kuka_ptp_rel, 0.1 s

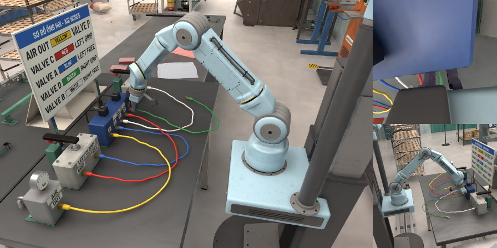R joints 9 42 -12 95 15 37 -46, 634 -165 52, 26 0 -97, -1 -100 0, 18. Torso joints 505. Base. Camera 199 798 692, 16 -80 -58, -98 -20 0

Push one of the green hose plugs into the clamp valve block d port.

GRIP(28.1)
